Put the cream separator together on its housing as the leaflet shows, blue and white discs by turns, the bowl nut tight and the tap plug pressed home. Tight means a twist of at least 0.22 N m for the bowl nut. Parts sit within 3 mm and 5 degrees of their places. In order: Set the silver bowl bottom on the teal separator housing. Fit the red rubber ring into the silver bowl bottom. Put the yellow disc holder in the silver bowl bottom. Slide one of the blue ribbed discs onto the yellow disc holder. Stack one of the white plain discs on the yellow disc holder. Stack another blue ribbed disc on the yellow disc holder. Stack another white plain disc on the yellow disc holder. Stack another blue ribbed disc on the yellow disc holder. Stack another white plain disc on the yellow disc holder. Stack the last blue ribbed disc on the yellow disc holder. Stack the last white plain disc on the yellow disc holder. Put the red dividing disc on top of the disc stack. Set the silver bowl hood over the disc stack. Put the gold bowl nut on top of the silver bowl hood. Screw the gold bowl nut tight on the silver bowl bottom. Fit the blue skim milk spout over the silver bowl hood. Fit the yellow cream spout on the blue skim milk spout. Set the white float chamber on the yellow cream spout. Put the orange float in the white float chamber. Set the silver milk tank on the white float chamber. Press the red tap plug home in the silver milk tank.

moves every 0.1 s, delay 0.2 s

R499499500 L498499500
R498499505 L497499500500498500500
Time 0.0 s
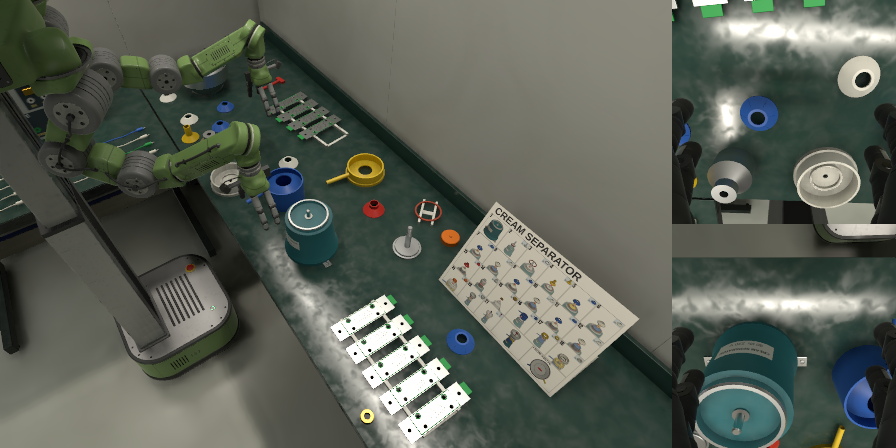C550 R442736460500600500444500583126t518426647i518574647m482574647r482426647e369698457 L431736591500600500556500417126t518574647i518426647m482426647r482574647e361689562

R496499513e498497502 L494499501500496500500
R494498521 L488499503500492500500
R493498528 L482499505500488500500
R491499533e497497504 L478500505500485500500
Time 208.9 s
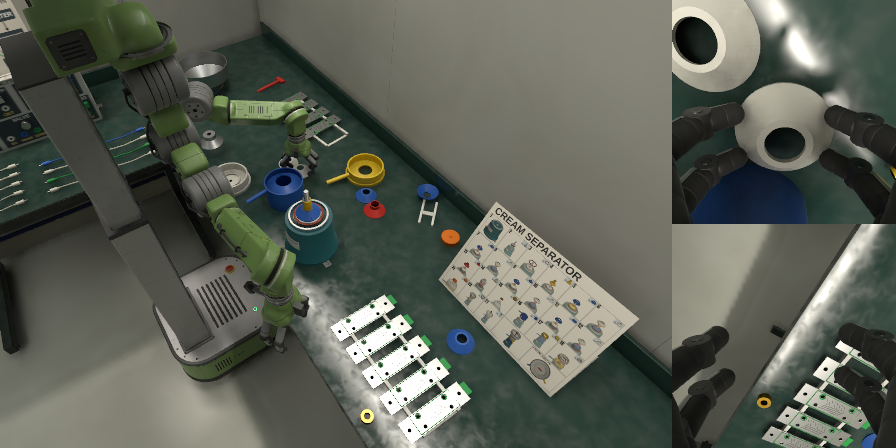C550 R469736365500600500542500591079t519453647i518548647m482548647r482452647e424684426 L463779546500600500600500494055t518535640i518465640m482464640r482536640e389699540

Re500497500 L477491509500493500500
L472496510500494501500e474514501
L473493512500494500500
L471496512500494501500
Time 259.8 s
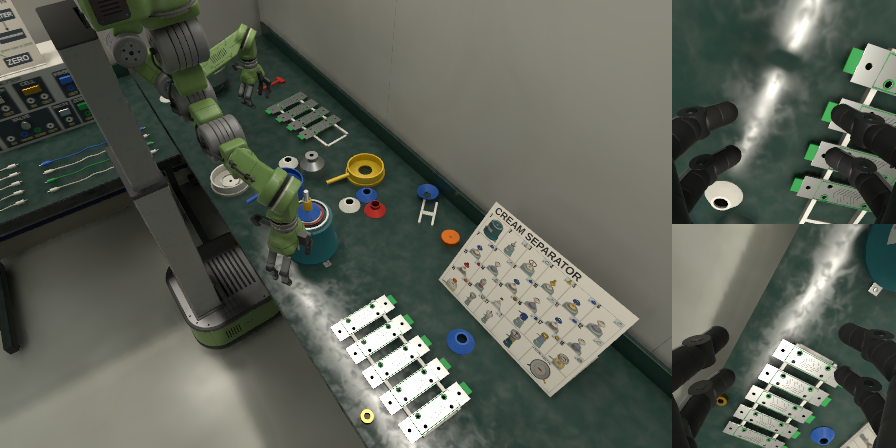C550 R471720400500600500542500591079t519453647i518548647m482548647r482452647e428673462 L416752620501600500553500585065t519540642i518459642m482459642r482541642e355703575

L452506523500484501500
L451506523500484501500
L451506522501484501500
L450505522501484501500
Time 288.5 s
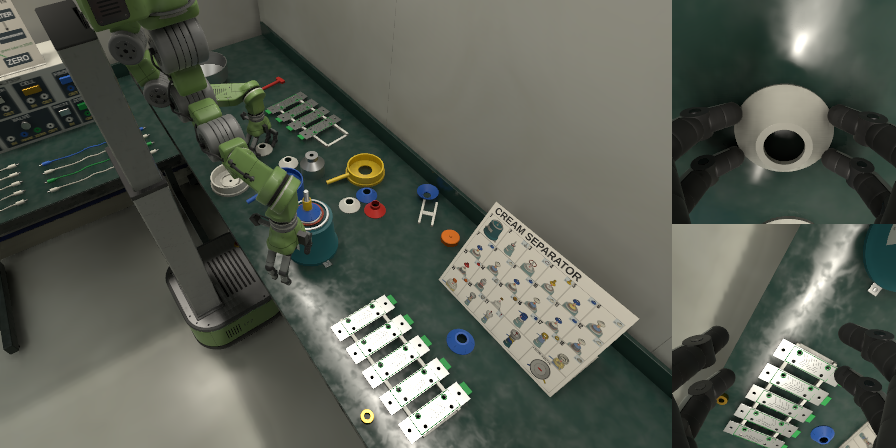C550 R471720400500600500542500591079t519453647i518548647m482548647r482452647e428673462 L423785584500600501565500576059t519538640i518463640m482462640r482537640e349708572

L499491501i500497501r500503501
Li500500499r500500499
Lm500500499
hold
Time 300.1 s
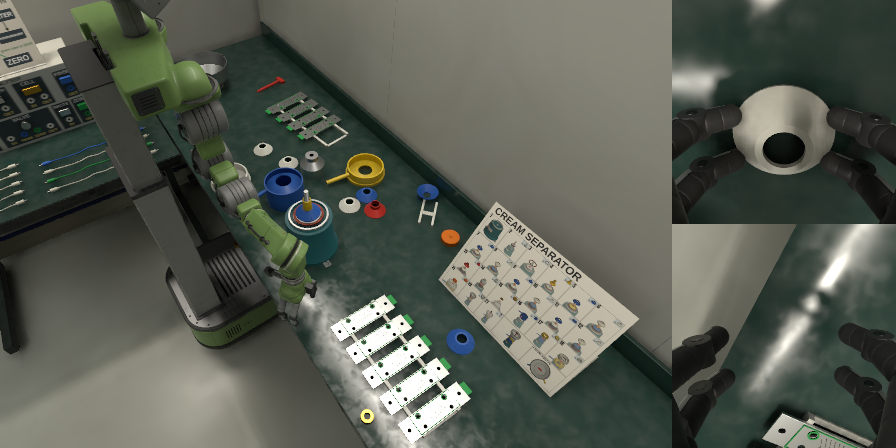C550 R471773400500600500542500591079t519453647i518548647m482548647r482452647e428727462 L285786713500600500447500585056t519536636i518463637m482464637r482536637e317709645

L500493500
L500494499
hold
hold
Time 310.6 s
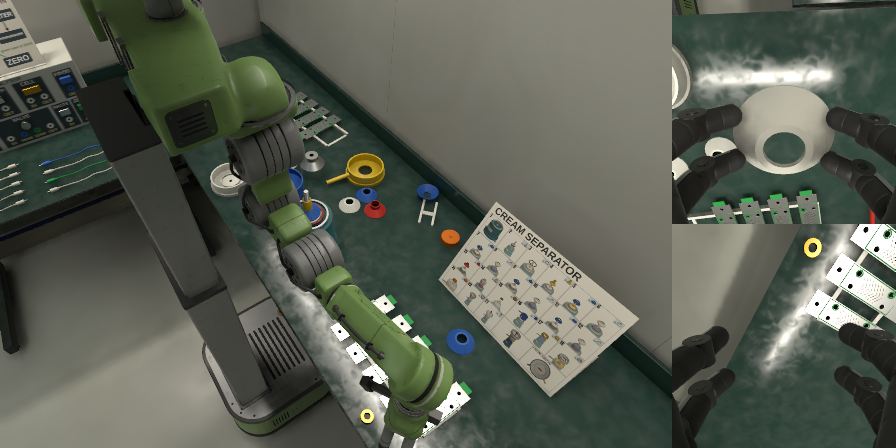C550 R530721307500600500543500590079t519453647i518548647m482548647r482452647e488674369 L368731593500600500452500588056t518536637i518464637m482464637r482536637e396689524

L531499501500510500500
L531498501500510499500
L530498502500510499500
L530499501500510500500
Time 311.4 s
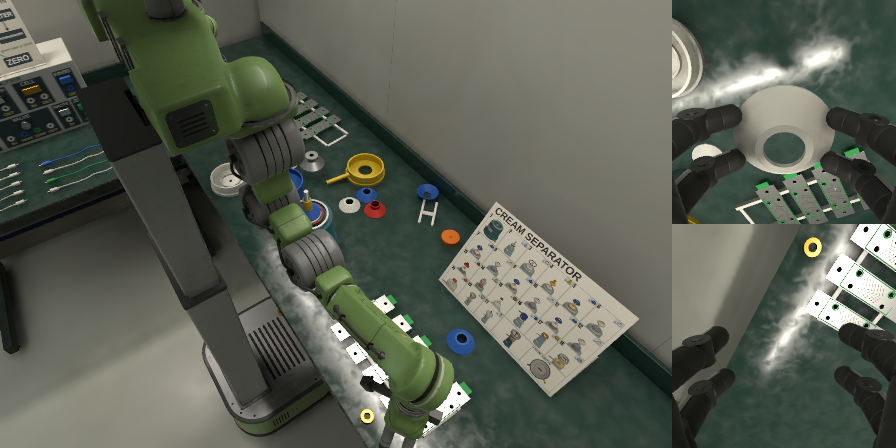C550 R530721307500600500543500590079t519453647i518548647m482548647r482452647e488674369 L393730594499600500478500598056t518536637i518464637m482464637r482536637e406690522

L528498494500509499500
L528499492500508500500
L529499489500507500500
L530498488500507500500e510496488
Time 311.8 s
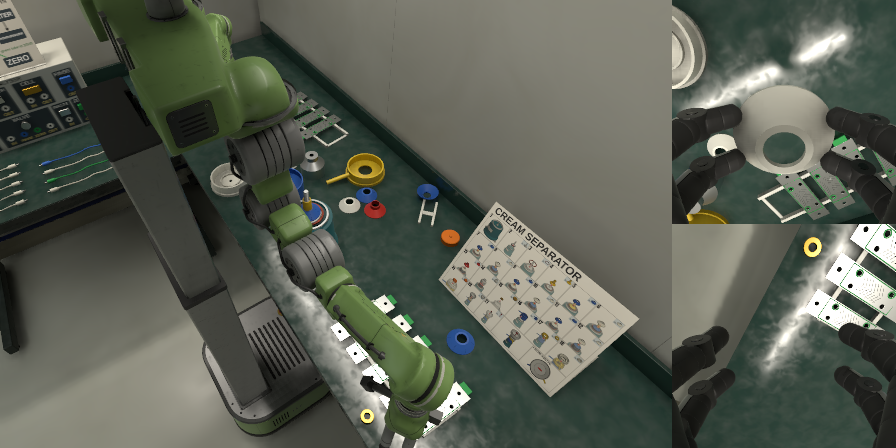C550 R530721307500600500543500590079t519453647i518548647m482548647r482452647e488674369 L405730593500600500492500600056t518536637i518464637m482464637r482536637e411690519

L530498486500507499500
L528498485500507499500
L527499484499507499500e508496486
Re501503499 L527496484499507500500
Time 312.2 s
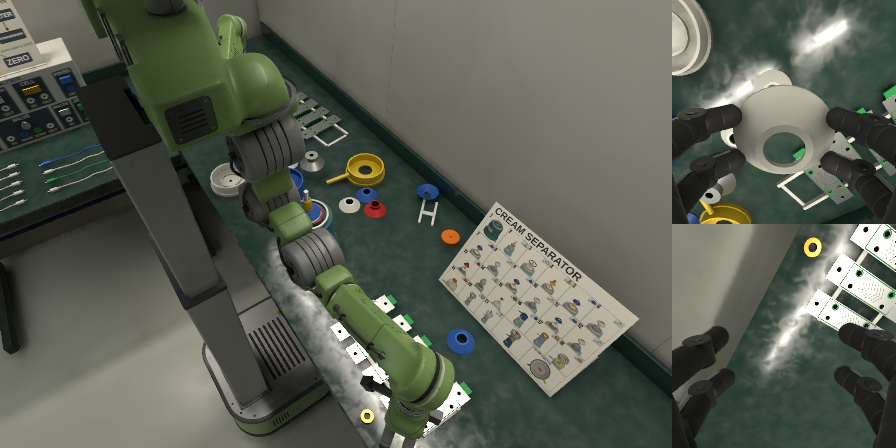C550 R530721307500600500543500590079t519453647i518548647m482548647r482452647e488673369 L418729588499600501502499600056t518536637i518464637m482464637r482536637e415690514

L527497483500507500500e507494486
L527499482500507500500
L527498483500506499500
L527499483499506499500e505496489
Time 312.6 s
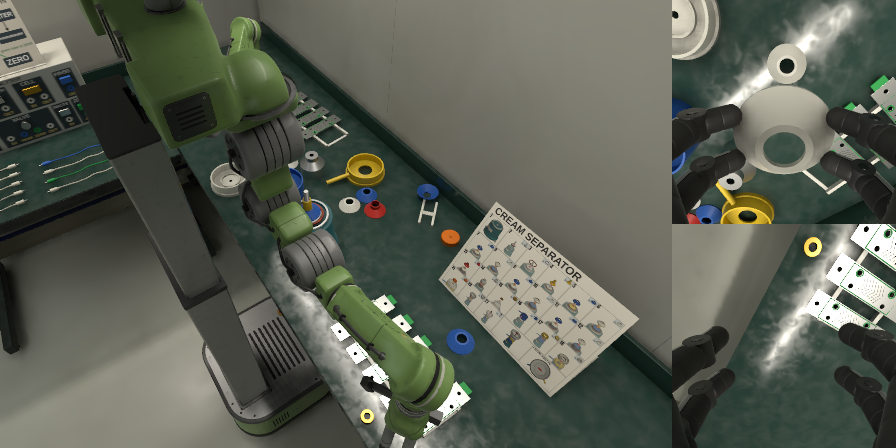C550 R530722307500600500543500590079t519453647i518548647m482548647r482452647e488674369 L429728581499600500513500599056t518536637i518464637m482464637r482536637e418689509

L526499483499507499500
L526499482500507500500
L525499480500507500500
L524498479500507499500
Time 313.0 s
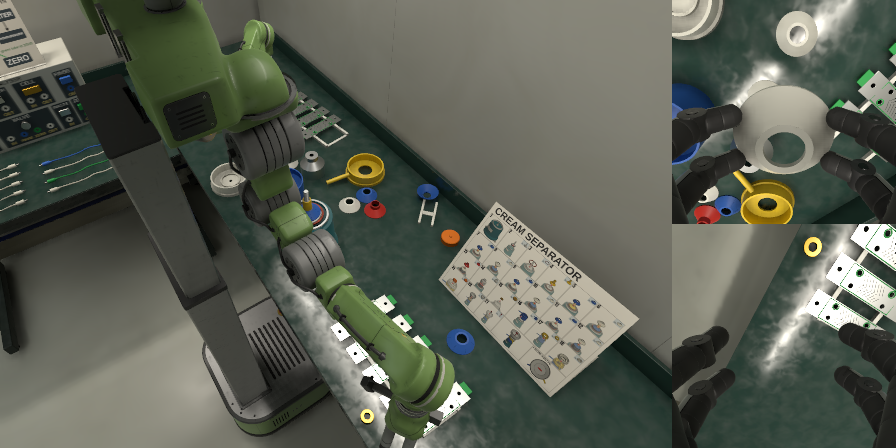C550 R530722307500600500543500590079t519453647i518548647m482548647r482452647e488674369 L441728574500600500522500598056t518536637i518464637m482464637r482536637e420687504

L523498478499507499500
L523498478499507499500
L521498478500507500500t500494497i499509498m499508498r499491497
L519498478500507500500i499509498m499508498r499491497
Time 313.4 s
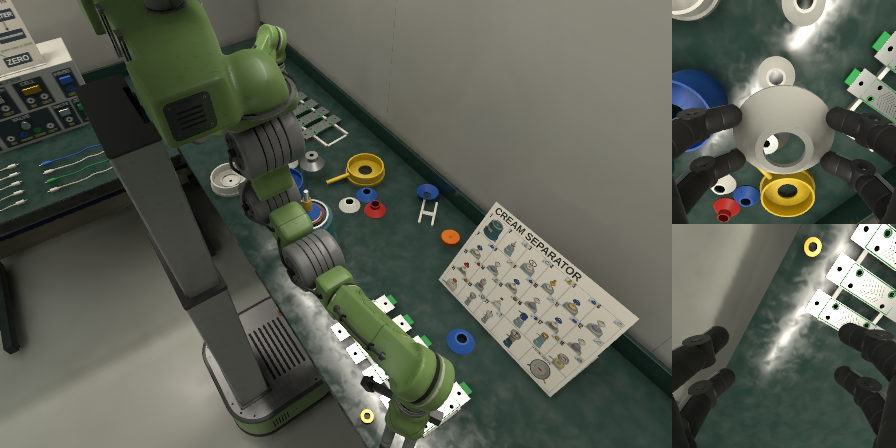C550 R530722307500600500543500590079t519453647i518548647m482548647r482452647e488674369 L452727565500600501532499595056t518536637i518464637m482464637r482536637e421688499

L518497477499507500500i499509499m499508499r499491498
L517497475499506499500t500494498i499509498m499508498r499491498
L515496474500506499500i499509498m499509498r499491498
L513497473500506500500i499509498m499509498r499491498
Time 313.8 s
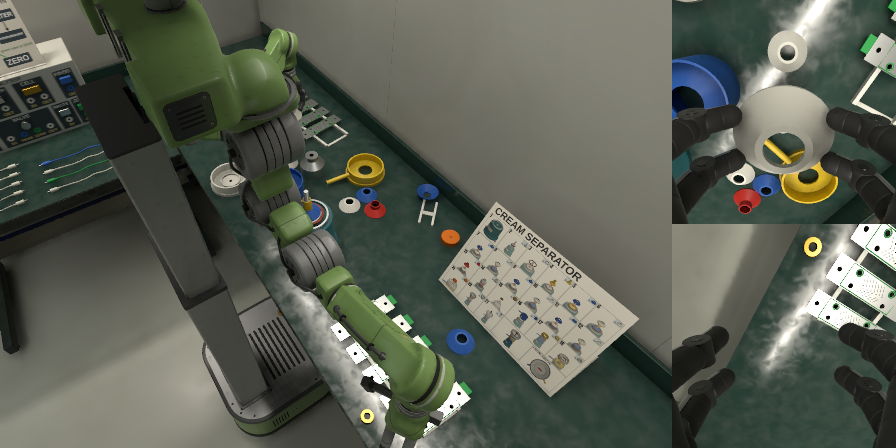C550 R530722307500600500543500590079t519453647i518548647m482548647r482452647e488674369 L461726556499600501541500591056t518536636i518463637m482463637r482536636e422687494

L512497473499506500500i499509498m499509498r499491498
L512497473499506499500i499509498m499509498r499491498
L512497473499507499500i499509498m499509498r499491498
L512497472499507500500i499509498m499509498r499491498
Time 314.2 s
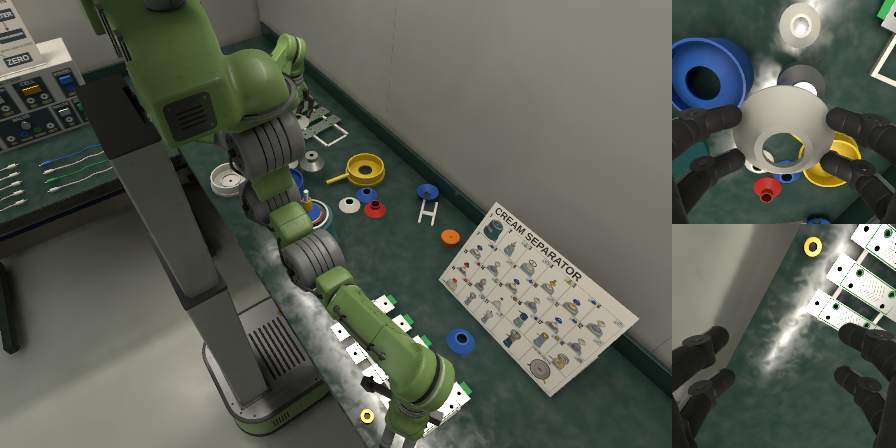C550 R530722307500600500543500590079t519453647i518548647m482548647r482452647e488674369 L467725545499600501549499587056t518536636i518463637m482463637r482536636e420687489

L512497472499506500500i499509498m499509498r499491498
L511497473499506500500i499509498m499509498r499491498
L512497474500506500500i499509498m499509498r499491498e495493494
L512497474500506499500i499509498m499509498r499491498
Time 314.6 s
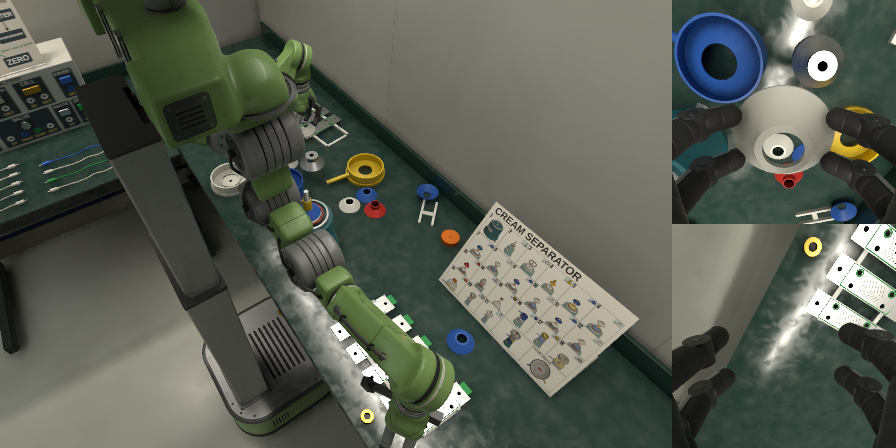C550 R530722307500600500543500590079t519453647i518548647m482548647r482452647e488674369 L472724533500600501557500582056t518536636i518463637m482463637r482536636e418687485

L512498473499506499500i499509498m498509498r499491498e495492495
L511498473499506500500i498509498m498509498r499491498
L511497473499506500500i498509498m498509498r498491498
L511497473499507499500i498509498m498509498r498491498
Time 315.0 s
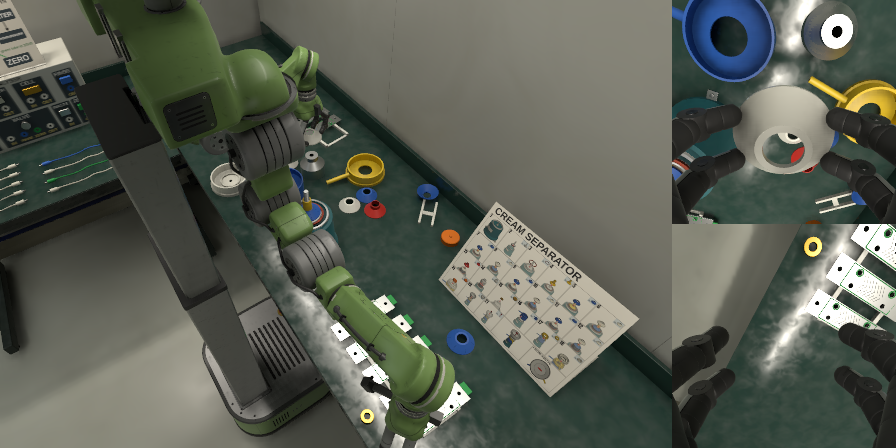C550 R530722307500600500543500590079t519453647i518548647m482548647r482452647e488674369 L478723522500600501564499577056t518536636i518463637m482463637r482536636e416684483

L510497473499507499500i498509498m498509498r498491498
L507497473500506500500i498509498m498509498r498491498
L504497474500505500500t500495499i498509498m498509498r498491498
L502498477499504500500i498509498m498509498r498491498
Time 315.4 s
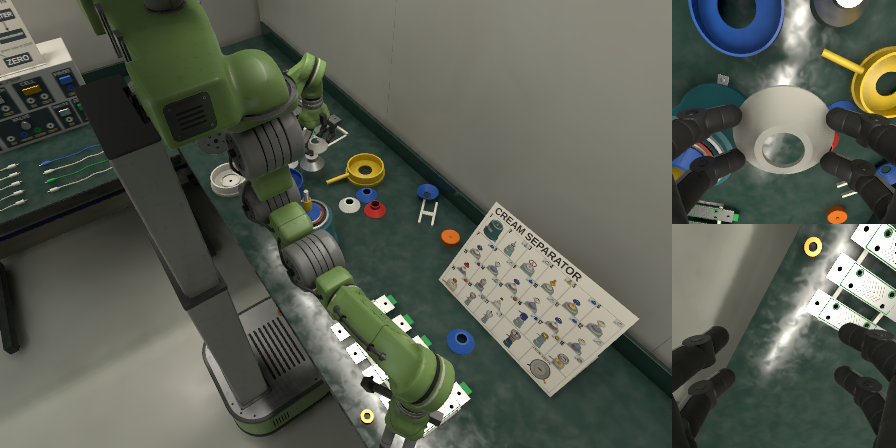C550 R530722307500600500543500590079t519453647i518548647m482548647r482452647e488674369 L483722510500600501571499571056t518536636i518463637m482463637r482536636e416683482

L499499479499503500500i498509498m498509498r498491498
L498499480499502499500i498509498m498509498r498491498
L496500480499502499500i498509498m498509498r498491498
L495500480499502500500i498509498m498509498r498491498
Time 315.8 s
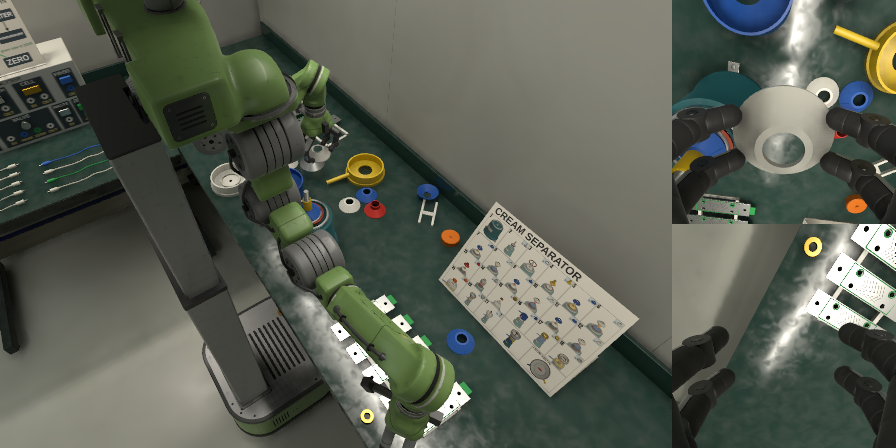C550 R530722307500600500543500590079t519453647i518548647m482548647r482452647e488674369 L484721500500600501575500566056t518536636i518463637m482463637r482536636e414683481

L494500480500502500500i498509498m498509498r498491498
L494500480500502500500i498509498m498509498r498491498
L494500480499502500500i498509498m498509498r498491498
L495499481499503500500i498509498m498509498r498491498
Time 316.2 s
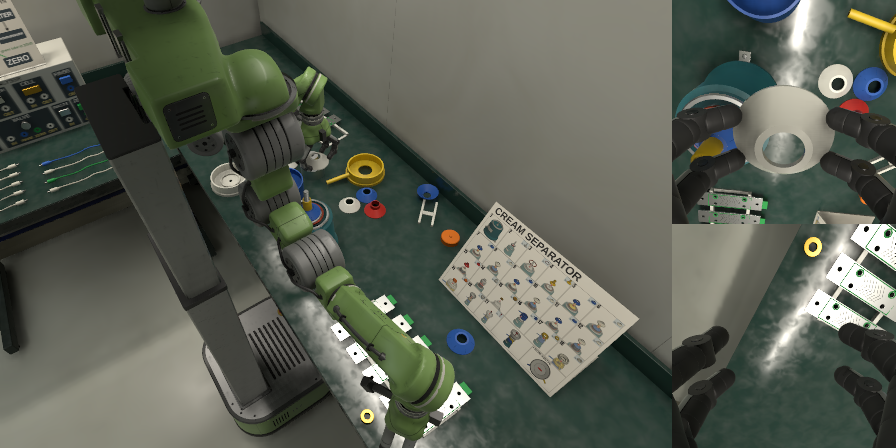C550 R530722307500600500543500590079t519453647i518548647m482548647r482452647e488674369 L483720492500600501577499564056t518536636i518464637m482463637r482536636e411684481

L495500481i498509498m498509498r498491498
L494501480500502500500i498509498m498509498r498491498
L493501480499502500500i498509498m498509498r498491498
L493500480499502500500i498509498m498509498r498491498
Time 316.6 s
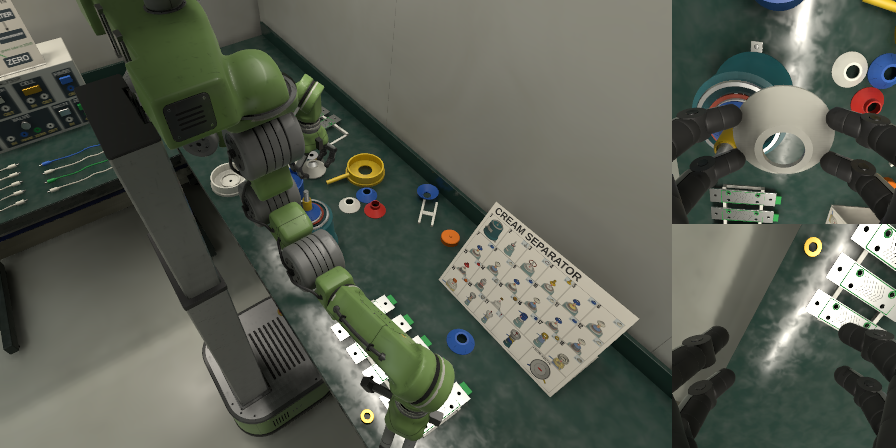C550 R530722307500600500543500590079t519453647i518548647m482548647r482452647e488674369 L481721483500600501579499561056t518536636i518464637m482463637r482536636e409684481

L494499480499502500500i498509498m498509498r498491498
L494499480500502500500i498509498m498509498r498491498
L494499481500502500500i498509498m498509498r498491498
L494500482499502500500i498509498m498509498r498491498
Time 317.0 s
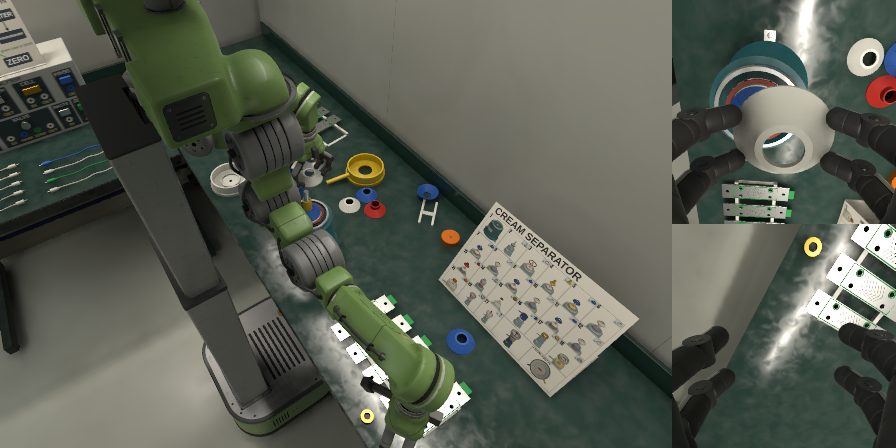C550 R530722307500600500543500590079t519453647i518548647m482548647r482452647e488674369 L479721474501600501580499559056t518536636i518464637m482463637r482536636e407685482

L494500482499502501500i498509498m498509498r498491498
L495499485i498509498m498509498r498491498e500495502
L497499492500501500500i498509498m498509498r498491498
Li498509498m498509498r498491498
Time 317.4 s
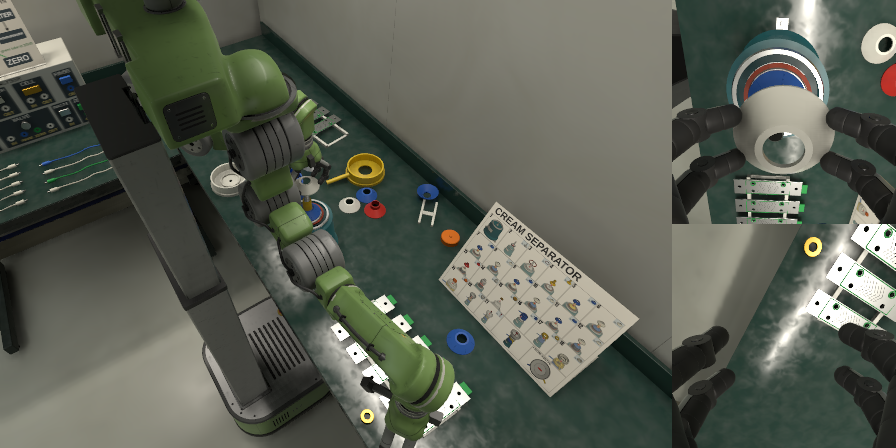C550 R530722307500600500543500590079t519453647i518548647m482548647r482452647e488674369 L477721466500600501582499557056t518536636i518464637m482463637r482536636e406685483

Li498509498m498509498r498491498
L499500501499500500500i498509498m498509498r498491499
Li498509498m498509498r498491499
Li498509498m498509498r498491498
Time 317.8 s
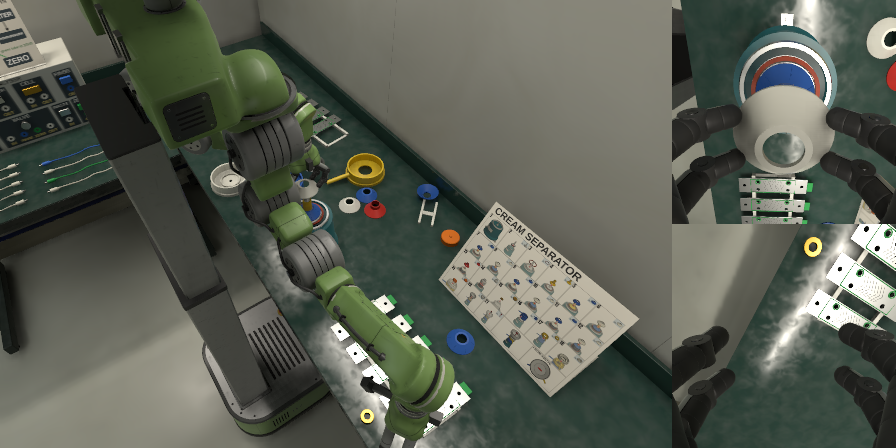C550 R530722307500600500543500590079t519453647i518548647m482548647r482452647e488674369 L476720464500600501583499556056t518536636i518464637m482463637r482536636e406684483

Li498509498m498509498r498491498
Li498509498m498509498r498491498
Li498509498m498509498r498491498
Li498509498m498509498r498491498
L499500502i498509498m498509498r498491498
Li498509498m498509498r498491498
Li498509498m498509498r498491498
Li498509498m498509498r498491498
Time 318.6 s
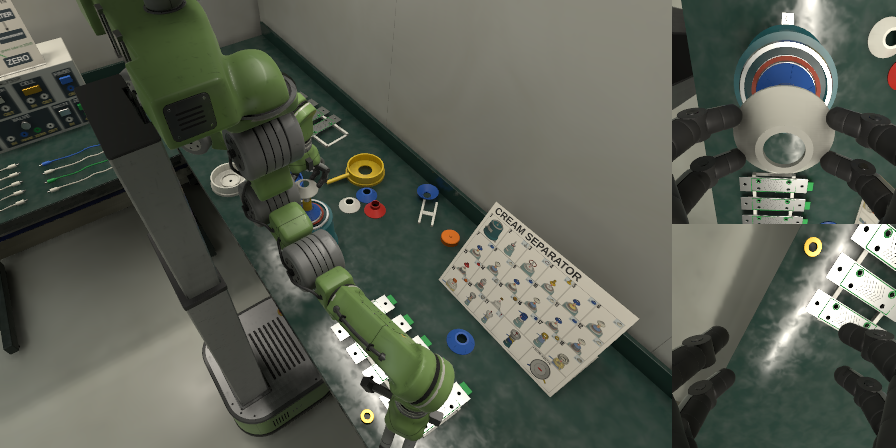C550 R530722307500600500543500590079t519453647i518548647m482548647r482452647e488674369 L476721464500600500583500556056t518536637i518464637m482464637r482536637e406684483

L500502500i498509498m498509498r498491498
L501506500i498509498m498509498r498491498
L501510501i498509498m498509498r498491498
L500513501i498509498m498509498r498491498
L500514501i498509498m498509498r498491498
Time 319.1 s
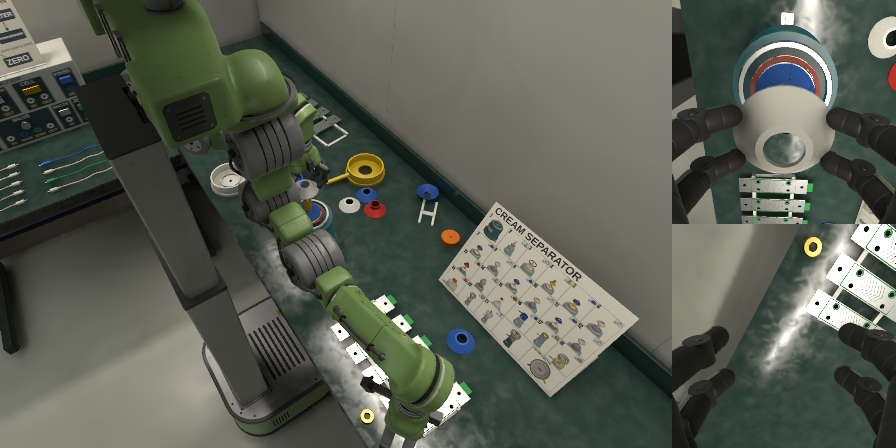C550 R530722307500600500543500590079t519453647i518548647m482548647r482452647e488674369 L476722464500600500583500556056t518536637i518464637m482464637r482536637e406685483

L500515500i498509498m498509498r498491498
L499516500i498509498m498509498r498491498
L499516500i498509498m498509498r498491498
L499515501i498509498m498509498r498491498
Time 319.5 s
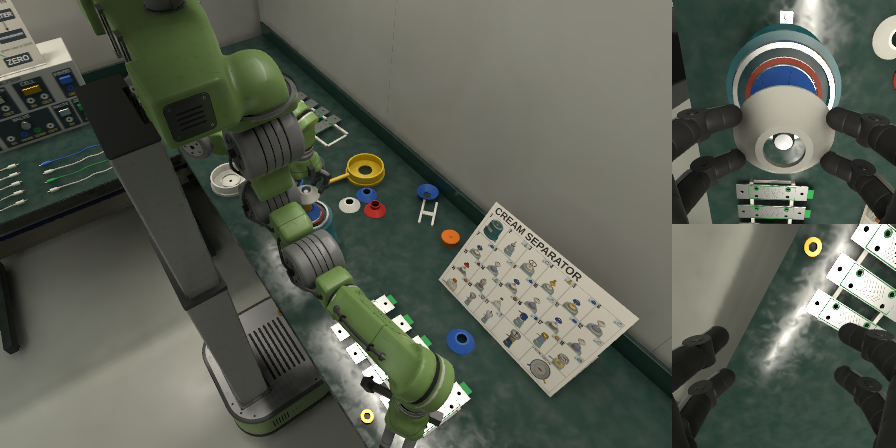C550 R530722307500600500543500590079t519453647i518548647m482548647r482452647e488674369 L477728464500600500583500556056t518536637i518464637m482464637r482536637e406689483

L499513501i498509498m498509498r498491498
L499509501i498509498m498509498r498491498
Li498509498m498509498r498491498
Li498509498m498509498r498491498
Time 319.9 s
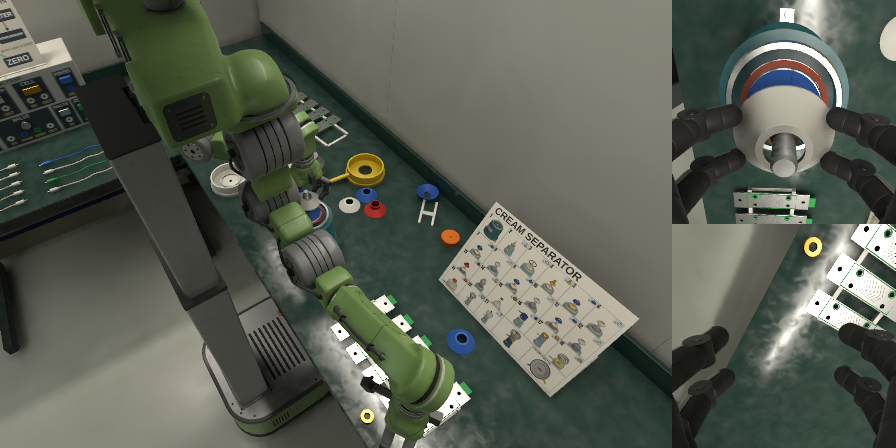C550 R530722307500600500543500590079t519453647i518548647m482548647r482452647e488674369 L477734464500600500583500556056t518536637i518464637m482464637r482536637e405693483

Li498509498m498509498r498491498
R499497501 L499498501i498509498m498509498r498491498
L499499501i498509498m498509498r498491498
L499502502i498509498m498509498r498491498
L499506502i498509498m498509498r498491498
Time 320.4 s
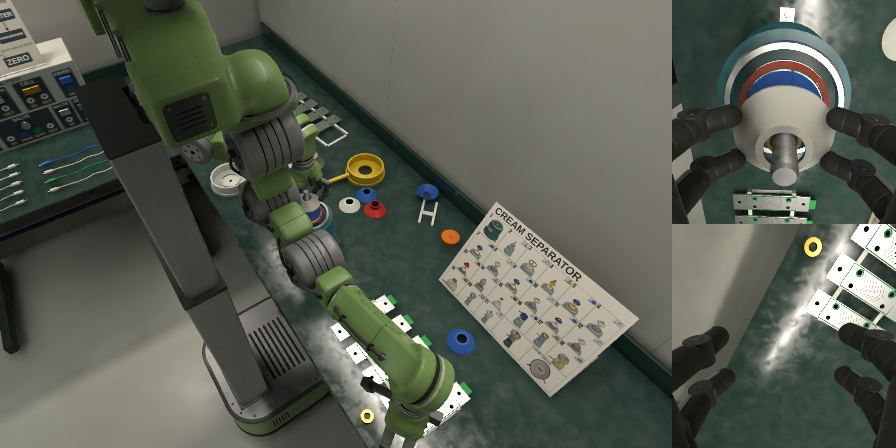C550 R530721307500600500543500590079t519453647i518548647m482548647r482452647e488674369 L477735464500600500583500556056t518536637i518464637m482464637r482536637e405693483

L499508502i498509498m498509498r498491498
L500508501i498509498m498509498r498491498
L499508501i498509498m498509498r498491498
L499508501i498509498m498509498r498491498
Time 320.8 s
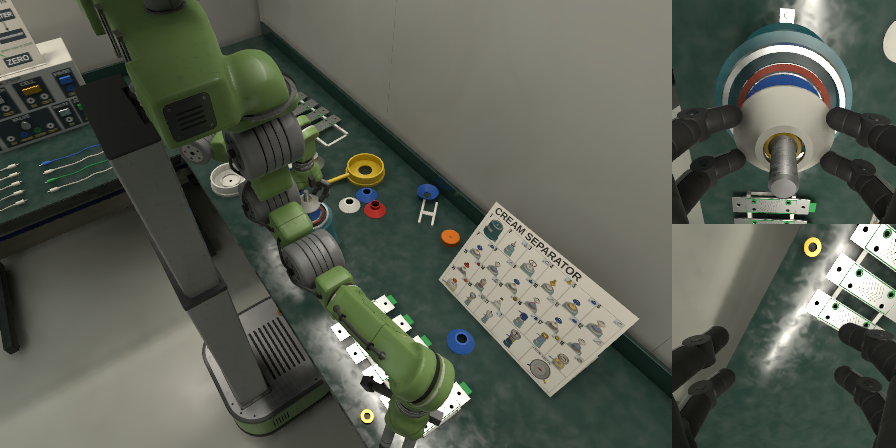C550 R530721307500600500543500590079t519453647i518548647m482548647r482452647e488674369 L477737465500600500583500556056t518536637i518464637m482464637r482536637e405694483

L499508501i498509498m498509498r498491498
L499508501i498509498m498509498r498491498
L499508501i498509498m498509498r498491498
L499508501i498509498m498509498r498491498
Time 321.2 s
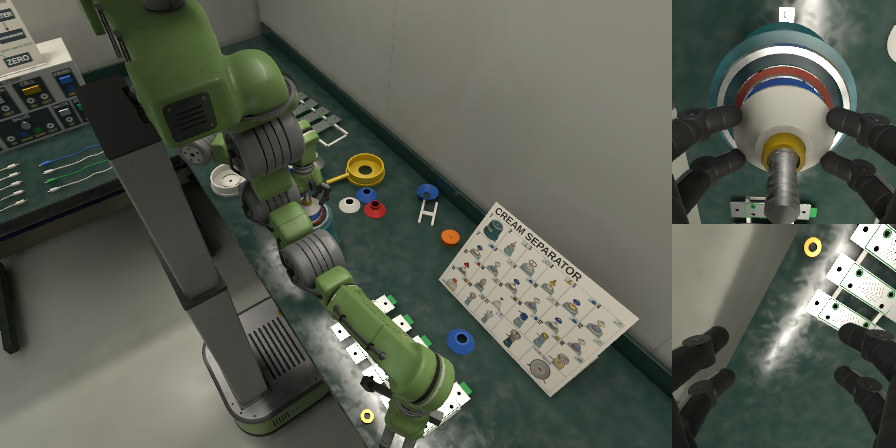C550 R530721307500600500543500590079t519453647i518548647m482548647r482452647e488674369 L477740465500600500583500556056t518536637i518464637m482464637r482536637e404696483

L499508501i498509498m498509498r498491498
L499506500i498509498m498509497r498491498
Li498509498m498509497r498491498
Li498509498m498509498r498491498
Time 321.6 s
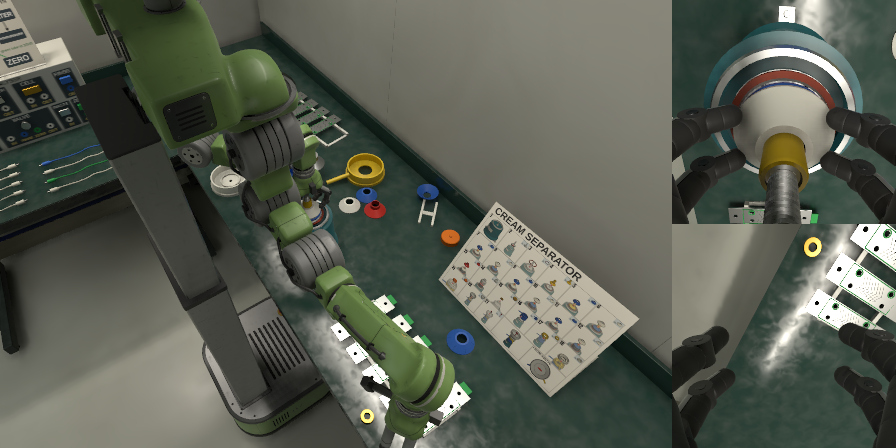C550 R530721307500600500543500590079t519453647i518548647m482548647r482452647e488674369 L477744465500600500583500556056t518536637i518464637m482464637r482536637e404697484

Li498509498m498509498r498491498
Li498509498m498509498r498491498
Li498509498m498509498r498491498
L500500501i498509498m498509498r498491498
L500502501i498509498m498509498r498491498
Li498509498m498509498r498491498
L499501501i498509498m498509498r498491498
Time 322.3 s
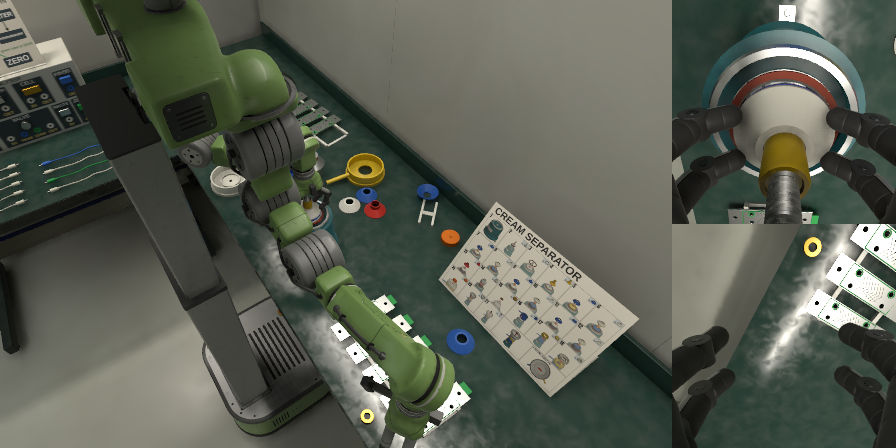C550 R530721307500600500543500590079t519453647i518548647m482548647r482452647e488674369 L477744465500600500583500556056t518536637i518464637m482464637r482536637e404697484

Li498509498m498509498r498491498
Li498509498m498509498r498491498
Lt500496499i498507498m498507498r498493498
Lt500499500i499502500m499502500r499498500
Lt500501501i500499501m500499501r500500501
Lt500502502i500498502m500498502r500502502
Lt500502503i500497504m500497504r500503504
Lt500502503m500498503
hold
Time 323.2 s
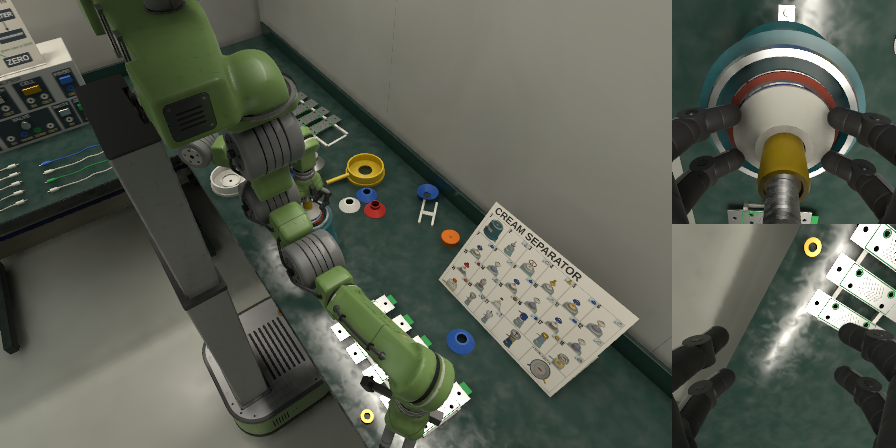C550 R530721307500600500543500590079t519453647i518548647m482548647r482452647e488674369 L477745465500600500583500556059t518537638i518462638m482462638r482537638e403697484

hold
Lm500501501
L499497500i500501500
L499493500
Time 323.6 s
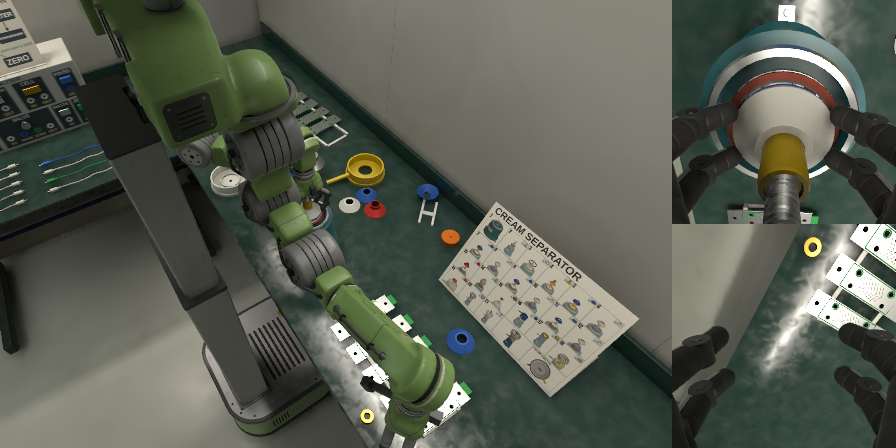C550 R530721307500600500543500590079t519453647i518548647m482548647r482452647e488674369 L477745465500600500583500556063t518539641i518460641m482460641r482539641e403697484

L500491501r500499500
L500492501m500500499
hold
L499498501r500501500
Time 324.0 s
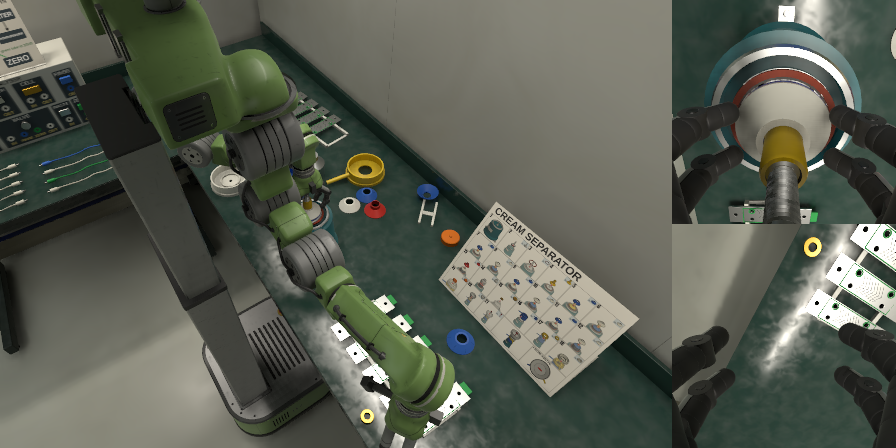C550 R530721307500600500543500590079t519453647i518548647m482548647r482452647e488674369 L477742465500600500583500556062t518539641i518461641m482461642r482539641e404697484

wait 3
Rt500496501i500504501m500503501r500497501 Lt500501500
Rt500488502i500512502m500512502r500488502
Rt500479501i500520501m500520501r500480501
Rt500481500i500520499m500521499r500479499
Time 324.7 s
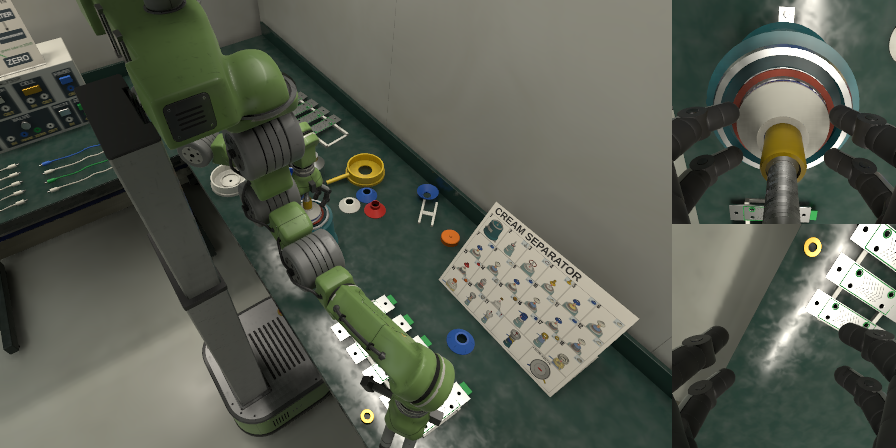C550 R530721307500600500543500590082t519452647i518549647m482549647r482451647e488674369 L477742465500600500583500556062t518539641i518461641m482461641r482540641e404696484

Rt500489499i500514498
Rt500493499
hold
Rt500499499
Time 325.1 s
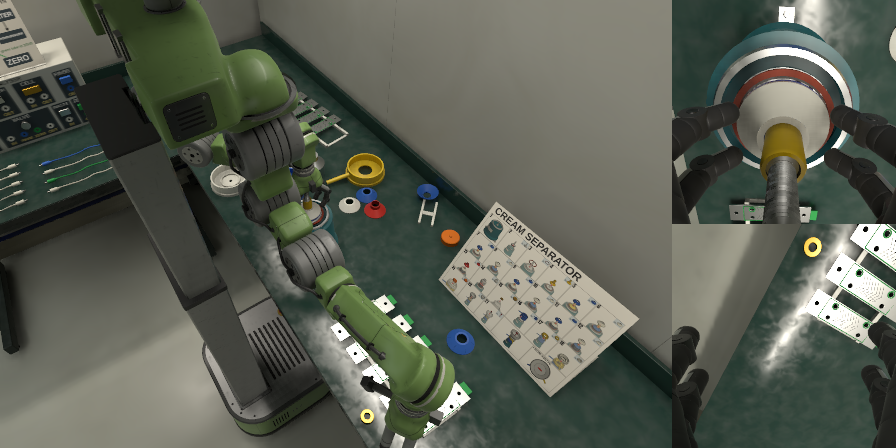C550 R530721307500600500543500590126t519429648i518572647m482572647r482428647e488674369 L477742465500600500583500556063t518540641i518461641m482461641r482540641e404696484

R500502502t500504500i500497500m500498500r500502500 L499501501t500498497i500502496m500503496r500497496e502505500
R504505507500498500500t500509500i500492500m500492500r500508500 L498496503t500497500i500503500m500503500r500496500
R509507513500496500500t500512500i500489500m500489500r500511500 L496488505t500492499i500510499m500510499r500490499
R515509521500494500500t500510499i500489499m500489499r500511499 L495483509t500498499i500501500m500501500r500499500
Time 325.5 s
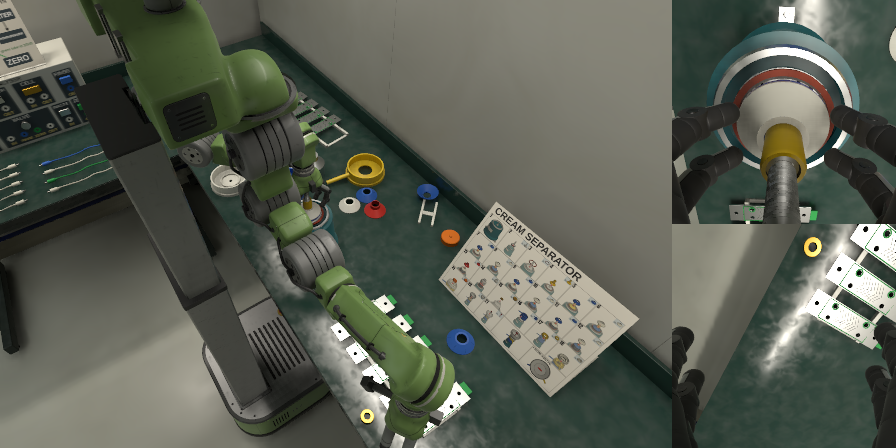C550 R530721307500600500543500590126t519427647i518573647m482573647r482427647e488674369 L477742465500600500583500556061t518539640i518462640m482462640r482539640e404697484

R519514528500492500500t500507499i500489499m500490499r500510499 L494484512t500497500i500506498m500506498r500494498
R521516531500492500500t500505500i500489500m500489500r500511500 L493487519500498500500t500495499i500510496m500510496r500490496
R522516530500491499500t500505500i500488500m500488500r500512500 L491490526500496501500t500503499i500496498m500496498r500504498
R523517530500491499500t500506500i500487498m500487499r500512499 L491492531501495501500t500502499i500496500m500496500r500504500
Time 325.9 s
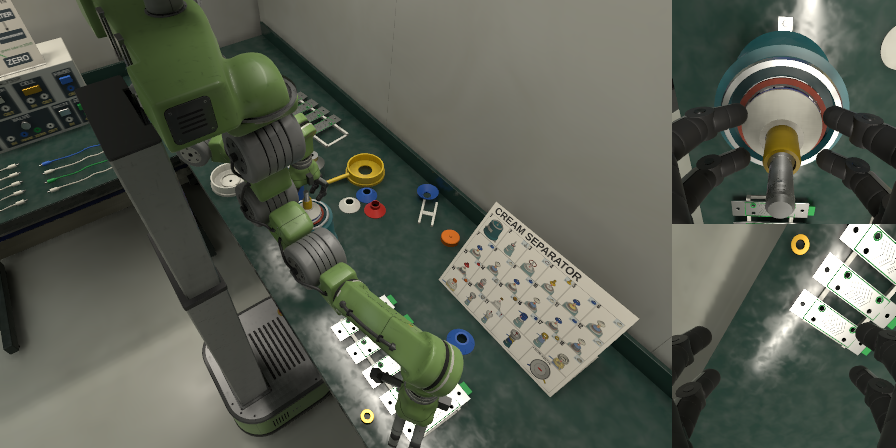C550 R536726315500600500536500593102t519440647i518558646m482559647r482441647e489677374 L475736468500600500583500556051t518534639i518467639m482467639r482533639e402695483

R523517531500491499500t500507500i500488495m500488495r500512495 L492494532501495500500t500505498i500491500m500491500r500509500
R522517532501491500500t500508500i500491493m500489491r500511491 L496498532501494500500t500502499
R520516531500491500500t500509499i500495493m500495493r500506493 L499501531500492500500m500497500
R521516531500492499500t500509495i500497495m500497495r500503495 L503505530500488500500i500499500r500501500
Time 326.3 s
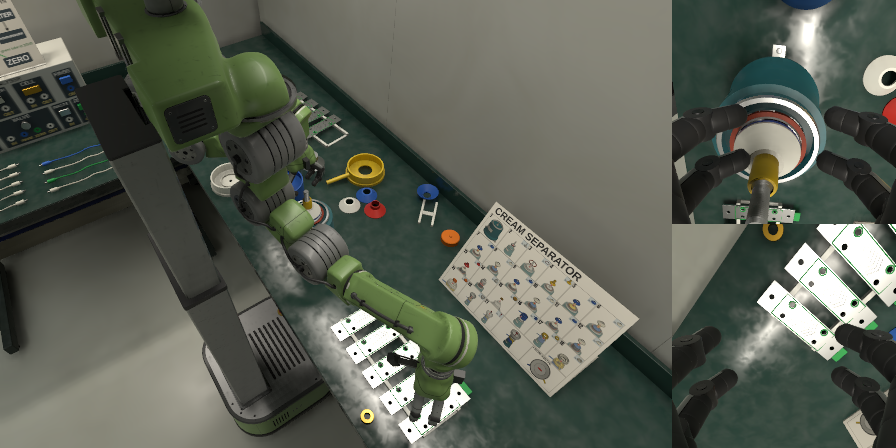C550 R546733327500600500524500597079t519448647i518543644m482543645r482456645e490682379 L472732480500600500579500561053t518535637i518466637m482466637r482534637e398692481

R522517531500491499500t500509491 L507509530501485500500
R522517531500491499500t500505498i500496498m500496498r500504498 L510512530501484500500
R522517531501491499500t500506504i500489497m500489497r500511497 L512513529501484500500
R522517530501491499500t500500499i500501500m500501500r500499500 L513514528501483500500
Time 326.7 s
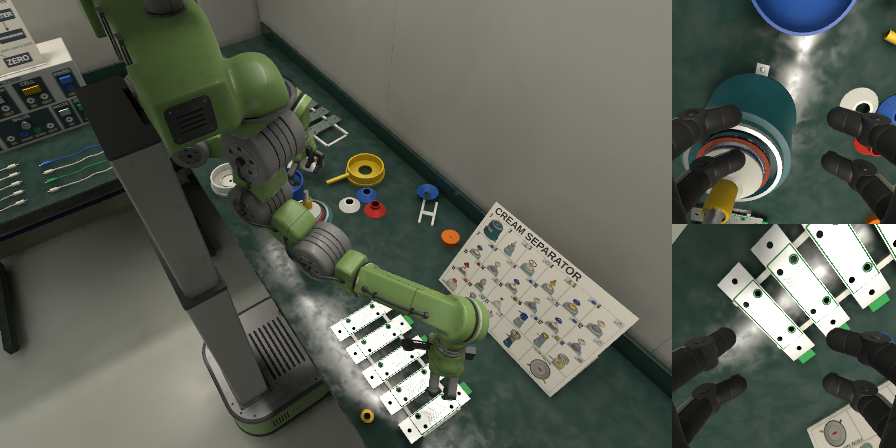C550 R555740340500600500511500599061t519460642i518537637m482536637r482464637e492685383 L473734492500600500568500573057t518536637i518463637m482463637r482537637e400693479

R521518529500491500500t500502496i500500501m500500501r500500501 L513514528501483500500
R518518526500492499500t500500493i500506501m500506501r500494501 L512514528501483500500
R516519524500492499500 L512513528501484499500
R513518521500492499500t500499498 L512513528501484499500
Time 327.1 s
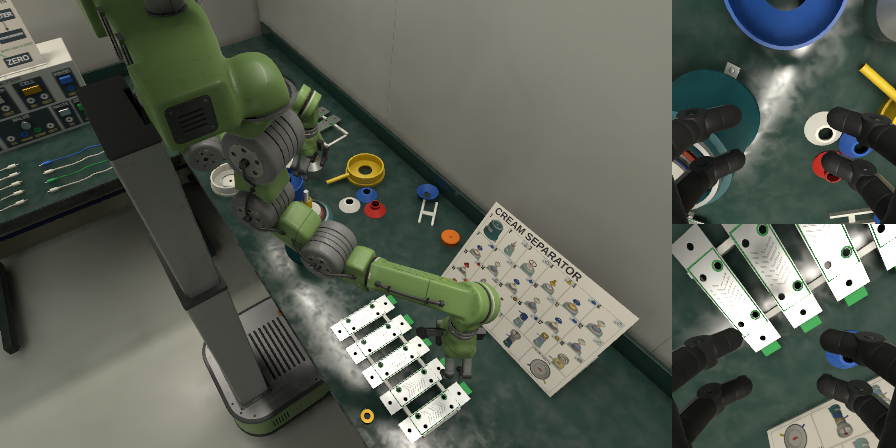C550 R564748352499600500498500600054t519464640i518533636m482533636r482467636e495688386 L479740504499600500549500587057t518536637i518463637m482463637r482537637e409697479

R512517520500492499500t500499500 L512513528501484499500
R512517519501492499500 L511513526500484500500
R513517518500491499500 L510512523500486500500
R512518516500492499500 L507508518501489499500
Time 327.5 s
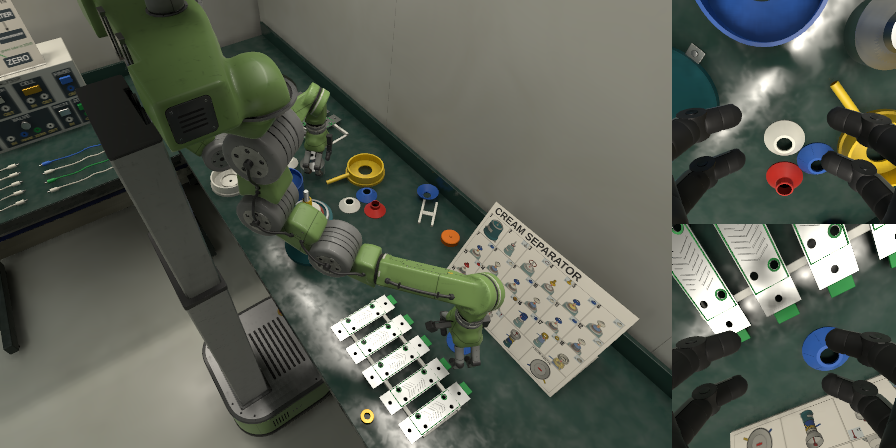C550 R571756362499600500487500599057t519464637i518536636m482536636r482464636e499690388 L484746516499600500527500596057t518536637i518463637m482463637r482537637e417700483

R511519515500492499500 L504505513501493499500
R510519516501492499500
R510519516500492499500 L499500502500499500500
R510520517500492499500
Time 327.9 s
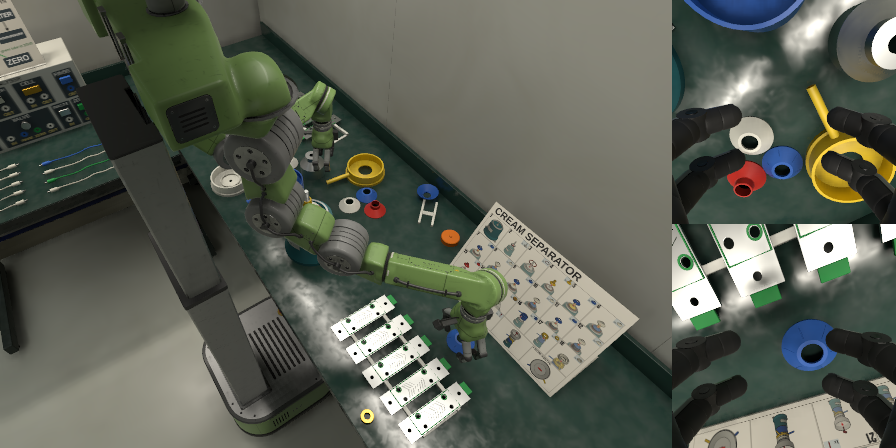C550 R576764369499600500475500597057t519463637i518536636m482536636r482464636e503691389 L488750524499600500511500599057t518536637i518463637m482463637r482537637e422701486

R510520516500492499500
R509517514500493499500
R507514511500495500500
R503508507500497500500
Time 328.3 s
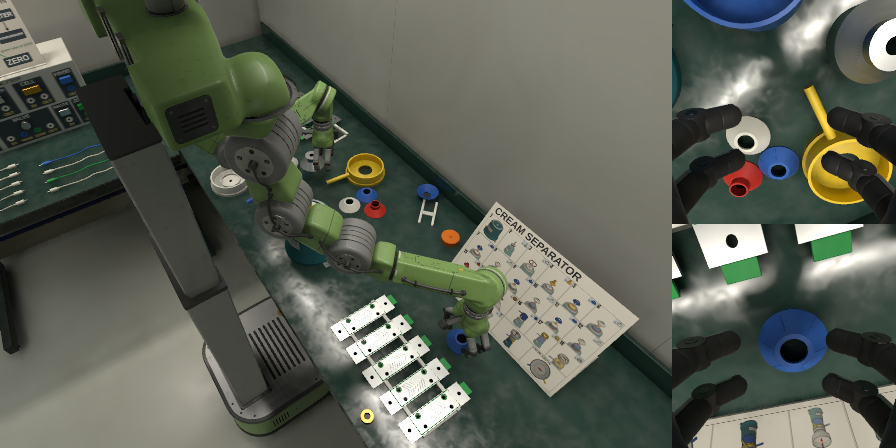C550 R581773375500600500464500593057t519463637i518536636m482536636r482464636e508692391 L488750524499600500510500599057t518536637i518463637m482463637r482537637e422701486

hold
hold
R499498500500500499500
hold
